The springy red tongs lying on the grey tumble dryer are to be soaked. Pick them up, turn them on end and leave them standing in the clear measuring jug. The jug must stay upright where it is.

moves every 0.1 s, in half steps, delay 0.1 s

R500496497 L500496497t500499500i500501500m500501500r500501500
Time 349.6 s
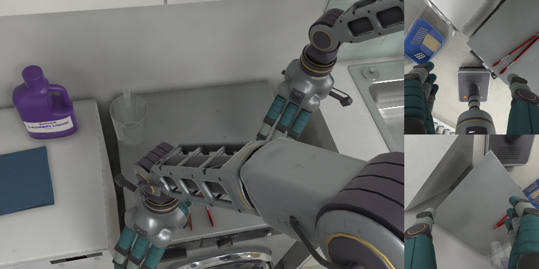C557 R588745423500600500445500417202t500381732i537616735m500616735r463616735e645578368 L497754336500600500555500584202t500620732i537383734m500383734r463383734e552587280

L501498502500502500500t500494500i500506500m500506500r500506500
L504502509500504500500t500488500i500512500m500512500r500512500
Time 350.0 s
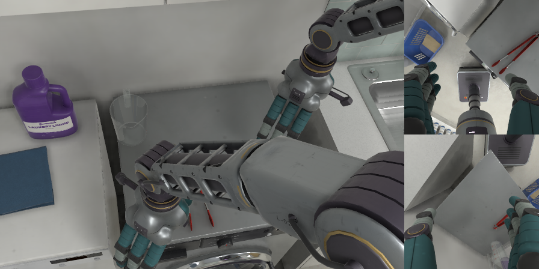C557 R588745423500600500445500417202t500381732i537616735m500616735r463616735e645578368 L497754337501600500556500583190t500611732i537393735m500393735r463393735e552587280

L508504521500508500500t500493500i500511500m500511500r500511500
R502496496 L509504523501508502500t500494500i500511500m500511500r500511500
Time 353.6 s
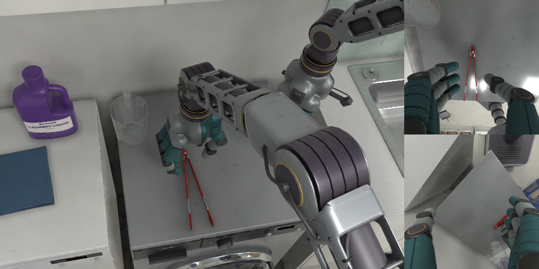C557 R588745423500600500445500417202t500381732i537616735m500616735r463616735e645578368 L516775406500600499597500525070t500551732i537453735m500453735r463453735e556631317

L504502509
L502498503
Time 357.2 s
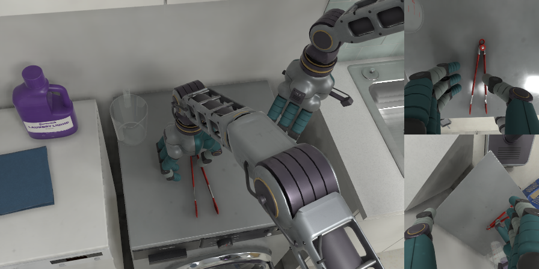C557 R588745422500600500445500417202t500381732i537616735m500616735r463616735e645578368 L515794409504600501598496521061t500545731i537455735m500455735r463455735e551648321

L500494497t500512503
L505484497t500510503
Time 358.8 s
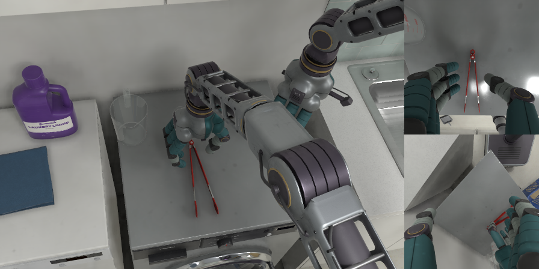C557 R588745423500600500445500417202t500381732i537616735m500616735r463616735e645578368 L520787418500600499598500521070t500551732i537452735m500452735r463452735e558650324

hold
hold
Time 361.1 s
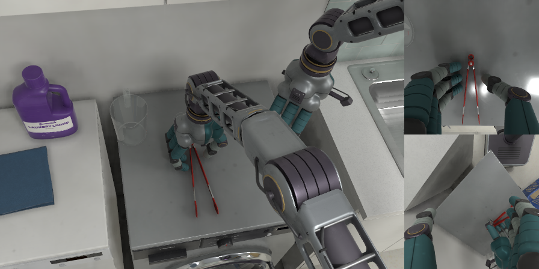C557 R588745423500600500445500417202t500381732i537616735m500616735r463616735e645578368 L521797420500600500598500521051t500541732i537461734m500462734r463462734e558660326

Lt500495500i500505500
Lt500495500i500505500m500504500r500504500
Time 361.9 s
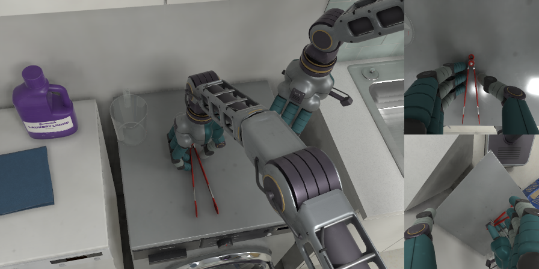C557 R588745423500600500445500417202t500381732i537616735m500616735r463616735e645578368 L520797420500600500598500521031t500530732i537472734m500471734r463469735e558660326

Lt500495500i500505500m500504500
Lt500495500i500505500m500499500
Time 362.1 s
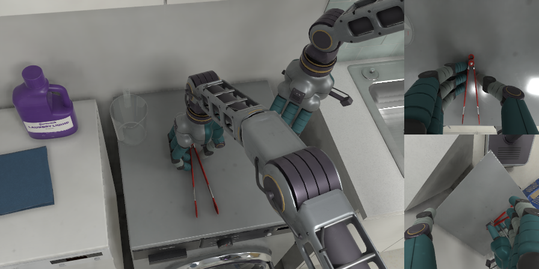C557 R588745423500600500445500417202t500381732i537616735m500616735r463616735e645578368 L521797420500600500598500521026t500528732i537475734m500473734r463468735e558660326

Lt500501500i500505500m500499500
Lt500497499i500501500m500502500r500502500
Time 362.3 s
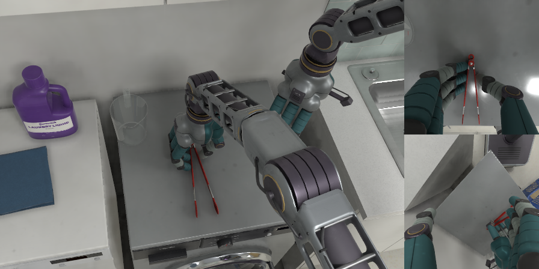C557 R588745423500600500445500417202t500381732i537616735m500616735r463616735e645578368 L521797420500600500598500521025t500526732i537478735m500473735r463468735e558659326

Lt500490496i500504498m500506499r500505499
Lt500483494i500507497m500509498r500508498
Lt500482493i500508497m500509497r500508498
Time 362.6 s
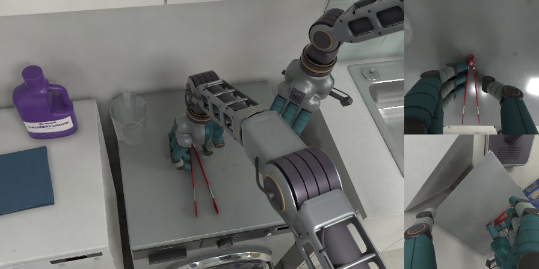C557 R588745423500600500445500417202t500381732i537616735m500616735r463616735e645578368 L521797420500600500598500521024t500526732i537478735m500474735r463469734e558659326

Lt500484494i500509497m500510497r500509498
Li500509497m500509497r500508498
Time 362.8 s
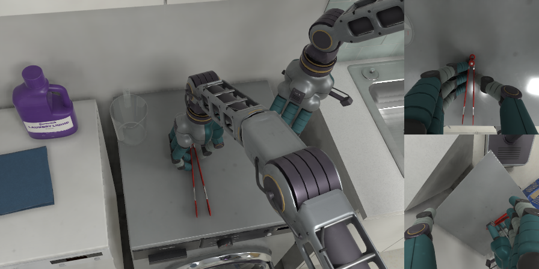C557 R588745423500600500445500417202t500381732i537616735m500616735r463616735e645578368 L521797420500600500598500521015t500520730i537480734m500476734r463472734e558660326

Li500509497m500509497r500507498
Lt500489496i500509497
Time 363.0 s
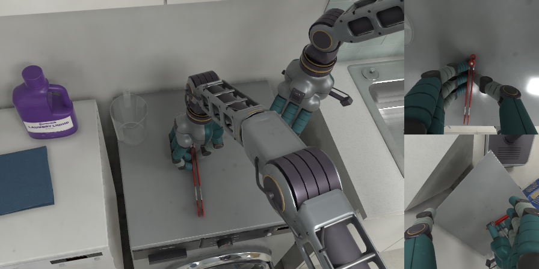C557 R588745423500600500445500417202t500381732i537616735m500616735r463616735e645578368 L521797420500600500598500521011t500518730i537482734m500478734r463474734e558660326

Lr500506498
L502496496t500491497i500507498m500506498r500505499
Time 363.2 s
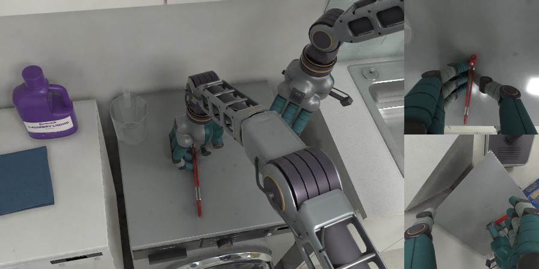C557 R588745423500600500445500417202t500381732i537616735m500616735r463616735e645578368 L521797420500600500598500521010t500517729i537483733m500479733r463475733e558659326

Lt500495498i500505499m500505499r500503499
hold
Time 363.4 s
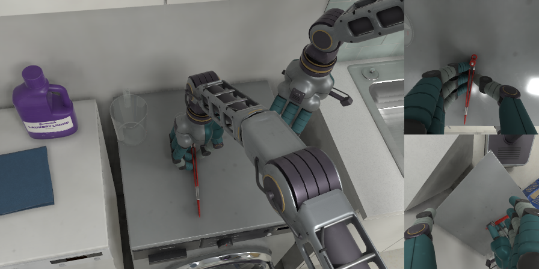C557 R588745423500600500445500417202t500381732i537616735m500616735r463616735e645578368 L521797420500600500598500521010t500517730i537483733m500479733r463475733e558659326

L502496496t500494498i500505498
Lr500503499
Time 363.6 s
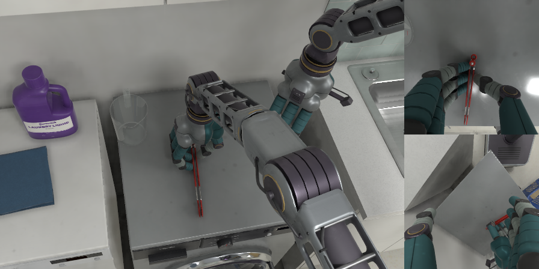C557 R588745423500600500445500417202t500381732i537616735m500616735r463616735e645578368 L521797420500600500598500521012t500519730i537482734m500479734r463475734e558659326

Lm500505498
hold
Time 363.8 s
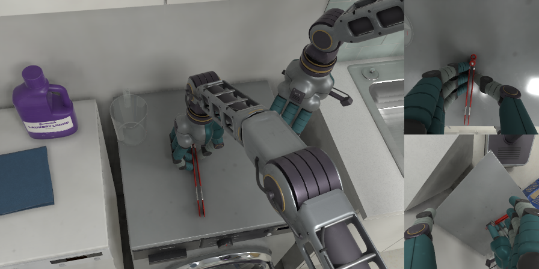C557 R588745423500600500445500417202t500381732i537616735m500616735r463616735e645578368 L521797420500600500598500521012t500519731i537482734m500479734r463475734e558659326

Lt500491497i500506498
hold
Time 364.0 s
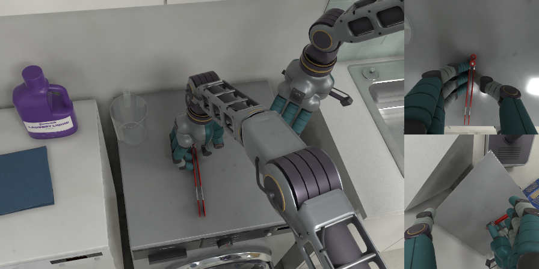C557 R588745423500600500445500417202t500381732i537616735m500616735r463616735e645578368 L521797420500600500598500521013t500520731i537482734m500479734r463475734e558659326

hold
hold
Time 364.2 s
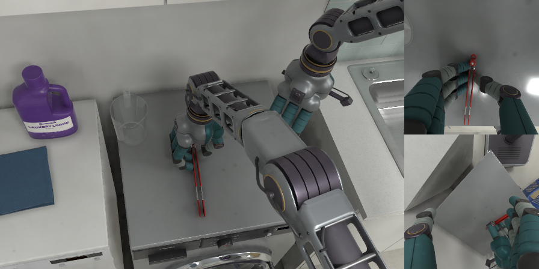C557 R588745423500600500445500417202t500381732i537616735m500616735r463616735e645578368 L521797420500600500598500521012t500519731i537482734m500479734r463475734e558659326

hold
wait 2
L501498494
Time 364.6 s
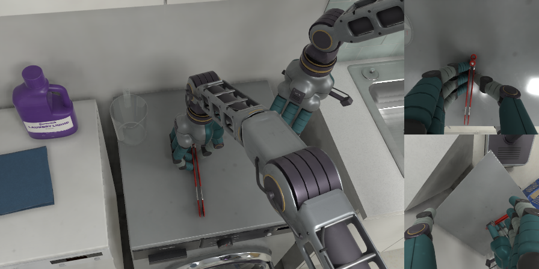C557 R588745423500600500445500417202t500381732i537616735m500616735r463616735e645578368 L521797420500600500598500521012t500519731i537482734m500479734r463475734e558659326

hold
hold
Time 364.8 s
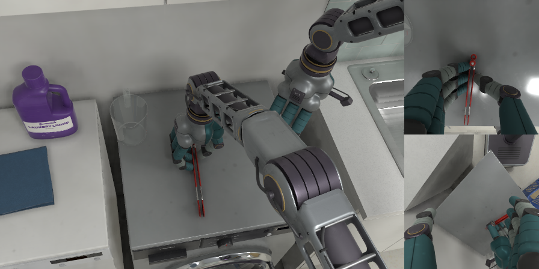C557 R588745423500600500445500417202t500381732i537616735m500616735r463616735e645578368 L521798420500600500598500521012t500519731i537483734m500479734r463475734e558659326

Lt500490496i500507498m500506498r500504499
Lt500488495i500508497m500507498r500505498
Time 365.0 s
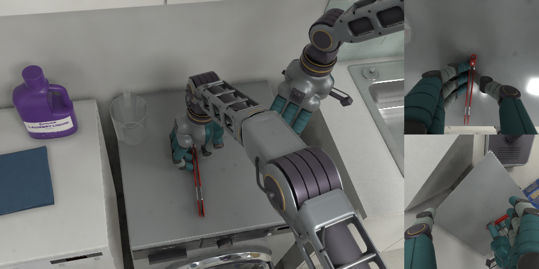C557 R588745423500600500445500417202t500381732i537616735m500616735r463616735e645578368 L521798420500600500598500521012t500519731i537483734m500479734r463475734e558659326

Lt500487494m500508497r500506498
L501494494t500487495i500508497
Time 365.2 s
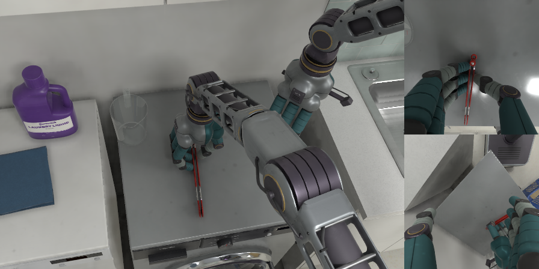C557 R588745423500600500445500417202t500381732i537616735m500616735r463616735e645578368 L521798420500600500598500521011t500518730i537483734m500479734r463475733e558659326

L501488494t500490496m500507498r500505499
L499480496t500493498i500506498m500505499r500503500
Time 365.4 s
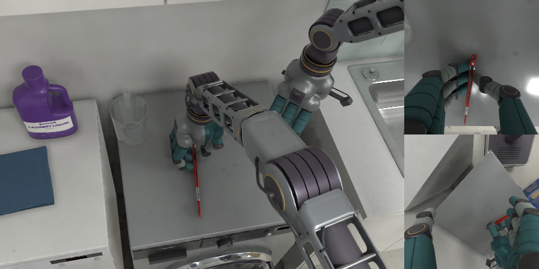C557 R588745423500600500445500417202t500381732i537616735m500616735r463616735e645578368 L521798419500600500598500521009t500517730i537483733m500480733r463476733e558659326

L497472495
L494468495r500503499
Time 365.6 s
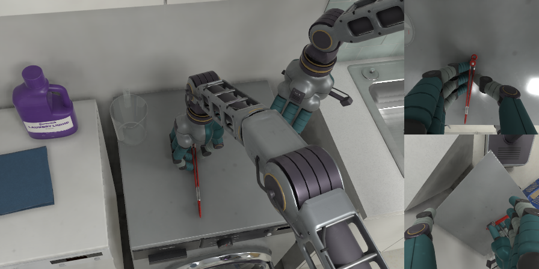C557 R588745423500600500445500417202t500381732i537616735m500616735r463616735e645578368 L521796419500600500598500521010t500518731i537483734m500479734r463475734e558658326

L494464495i500505498
L495464493t500490496i500506498m500507498r500505498
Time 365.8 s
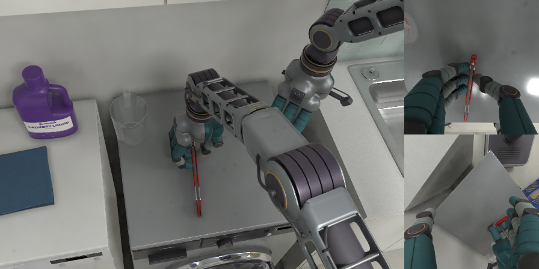C557 R588745423500600500445500417202t500381732i537616735m500616735r463616735e645578368 L520793419500600500598500521011t500519731i537483733m500479734r463475734e558655326

L494462492t500488495i500507498m500508497r500506498
L493462493t500486494i500508497r500507497
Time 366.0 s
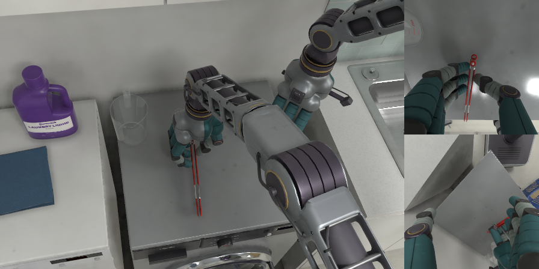C557 R588745423500600500445500417202t500381732i537616735m500616735r463616735e645578368 L519790419500600500598500521011t500519731i537483733m500479734r463475734e558653325

L493460493
L494460495i500508497m500509497r500507498
